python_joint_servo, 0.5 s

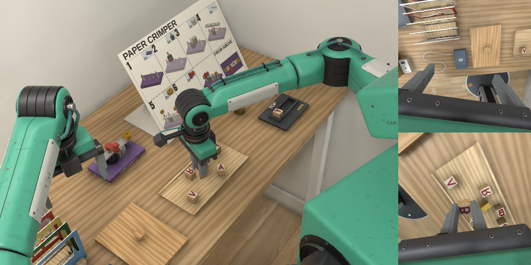R joints 86 6 -92 84 86 -88 -8, 569 84 85, 0 0 -100, 100 -7 0, 23. L joints 113 67 -93 106 -76 105 -140, 519 399 296, 0 0 -100, 0 -100 0, 110. Torso joints 581. Camera -141 503 1013, 62 -37 -70, -57 -82 -6
right.servo_j([1.502, 0.113, -1.599, 1.473, 1.503, -1.528, -0.142])
right.gripper.move(0.023)
left.servo_j([1.966, 1.176, -1.618, 1.848, -1.335, 1.832, -2.441])
left.gripper.move(0.110)
torso.move(0.581)

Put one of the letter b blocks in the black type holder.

right.servo_j([1.532, 0.187, -1.577, 1.520, 1.532, -1.557, 0.128])
right.gripper.move(0.020)
